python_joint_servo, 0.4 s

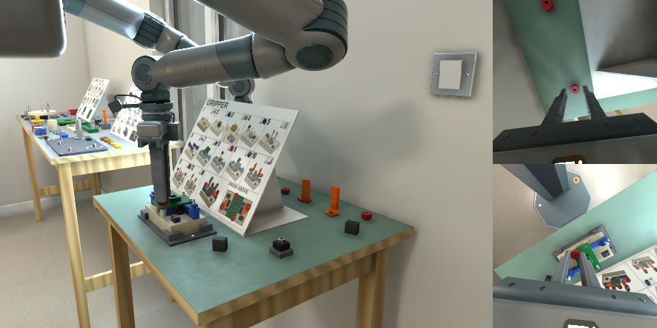R joints 69 15 -117 132 -127 82 -16, 298 -36 89, 0 0 -100, 63 78 0, 24. L joints 75 27 -110 73 -96 61 -45, 670 205 42, 0 0 -100, -100 7 0, 40. Torso joints 916. Base. Camera -1 -801 367, 55 80 -25, 83 -56 0
right.servo_j([1.210, 0.259, -2.045, 2.303, -2.220, 1.430, -0.280])
right.gripper.move(0.024)
left.servo_j([1.315, 0.469, -1.918, 1.266, -1.669, 1.065, -0.778])
left.gripper.move(0.040)
torso.move(0.916)
base.move(0.000, 0.000, 0.000)

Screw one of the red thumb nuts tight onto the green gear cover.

right.servo_j([1.006, 0.334, -1.831, 2.300, -2.263, 1.625, 0.566])
right.gripper.move(0.021)
left.servo_j([1.314, 0.469, -1.918, 1.263, -1.668, 1.065, -0.780])
